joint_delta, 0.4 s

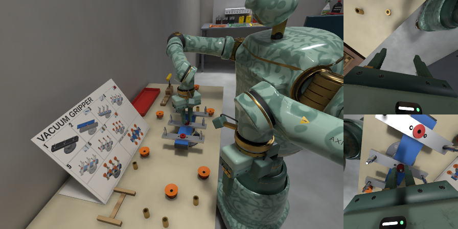R joints 110 19 -101 112 -112 94 -40, 403 -34 106, 1 0 -100, 98 22 1, 19. L joints 117 82 -92 129 145 -124 13, 361 356 182, 0 -1 -100, -98 -22 0, 74. Torso joints 286. Base. Camera 545 597 566, -10 -83 -55, -98 17 -7

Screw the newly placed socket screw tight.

R538489459496547451036500 B500500500
